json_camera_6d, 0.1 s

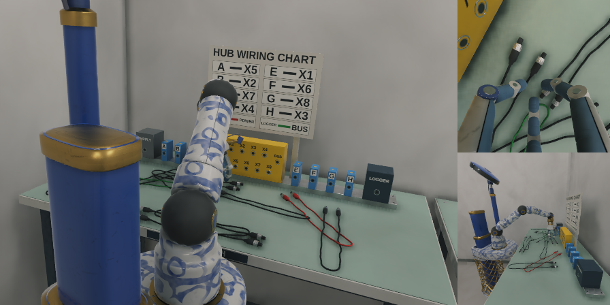R -25 86 1349, 18 95 24, -28 28 -92, 27, tips 0 -22 147, 19 11 146, -19 11 146. Base. Camera 545, 6 -95 -31
{"arm": {"position": [-0.025, 0.086, 1.349], "rotation": [0.944, -0.100, -0.315, -0.277, 0.282, -0.919], "gripper": 0.027, "thumb": [0.000, -0.022, 0.147], "index": [0.019, 0.011, 0.146], "middle": [-0.019, 0.011, 0.146]}, "base": [0.000, 0.000, 0.000]}

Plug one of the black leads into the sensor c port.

{"arm": {"position": [-0.006, 0.105, 1.352], "rotation": [0.937, -0.095, -0.337, -0.302, 0.270, -0.915], "gripper": 0.028, "thumb": [0.000, -0.022, 0.147], "index": [0.019, 0.011, 0.147], "middle": [-0.019, 0.011, 0.147]}, "base": [0.000, 0.000, 0.000]}
